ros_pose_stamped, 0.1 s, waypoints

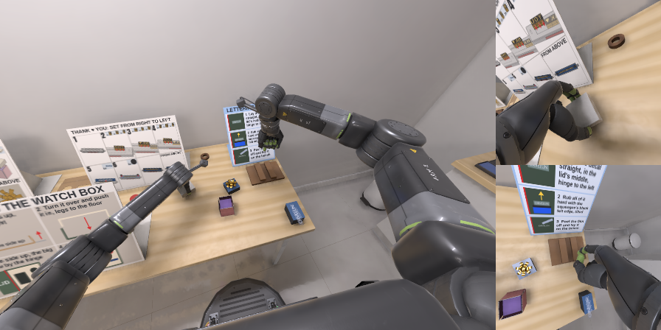R 519 -164 216, -33 27 -91, 70 -58 -42, 0, tips 33 78 95, 29 110 121, 5 41 64, -10 38 59, -22 37 55. L 560 178 34, 0 0 -100, -88 -48 0, 61, tips 15 -8 124, 23 -84 125, 6 -84 125, -10 -40 63, -21 -39 56. Base. Camera 72 -16 655, 67 -13 -73, -20 -98 0
right_pose: {position: {x: 0.5193, y: -0.1638, z: 0.2162}, orientation: {x: -0.884, y: -0.414, z: 0.093, w: 0.196}}
right_gripper: {position: 0.0000}
right_thumb: {thumb_x: 0.0332, thumb_y: 0.0784, thumb_z: 0.0949}
right_index: {index_x: 0.0288, index_y: 0.1097, index_z: 0.1213}
right_middle: {middle_x: 0.0054, middle_y: 0.0405, middle_z: 0.0636}
right_ring: {ring_x: -0.0096, ring_y: 0.0378, ring_z: 0.0587}
right_little: {little_x: -0.0219, little_y: 0.0373, little_z: 0.0546}
left_pose: {position: {x: 0.5605, y: 0.1780, z: 0.0341}, orientation: {x: -0.860, y: 0.510, z: -0.001, w: 0.001}}
left_gripper: {position: 0.0611}
left_thumb: {thumb_x: 0.0155, thumb_y: -0.0076, thumb_z: 0.1245}
left_index: {index_x: 0.0234, index_y: -0.0837, index_z: 0.1254}
left_middle: {middle_x: 0.0062, middle_y: -0.0837, middle_z: 0.1253}
left_ring: {ring_x: -0.0099, ring_y: -0.0400, ring_z: 0.0628}
left_little: {little_x: -0.0207, little_y: -0.0392, little_z: 0.0564}
base: {forward: 0.0000, left: 0.0000, turn_left: 0.000}

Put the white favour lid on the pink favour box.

right_pose: {position: {x: 0.5192, y: -0.1638, z: 0.2161}, orientation: {x: -0.885, y: -0.412, z: 0.091, w: 0.197}}
right_thumb: {thumb_x: 0.0326, thumb_y: 0.0791, thumb_z: 0.0949}
right_middle: {middle_x: 0.0055, middle_y: 0.0403, middle_z: 0.0645}
right_ring: {ring_x: -0.0096, ring_y: 0.0381, ring_z: 0.0585}
right_little: {little_x: -0.0219, little_y: 0.0371, little_z: 0.0544}
left_pose: {position: {x: 0.5607, y: 0.1782, z: 0.0788}, orientation: {x: -0.860, y: 0.510, z: 0.000, w: 0.001}}
left_gripper: {position: 0.0468}
left_thumb: {thumb_x: 0.0162, thumb_y: -0.0247, thumb_z: 0.1231}
left_index: {index_x: 0.0227, index_y: -0.0757, index_z: 0.1250}
left_middle: {middle_x: 0.0062, middle_y: -0.0741, middle_z: 0.1235}
left_ring: {ring_x: -0.0098, ring_y: -0.0400, ring_z: 0.0588}
left_little: {little_x: -0.0203, little_y: -0.0392, little_z: 0.0542}
base: {forward: -0.0005, left: 0.0000, turn_left: 0.000}
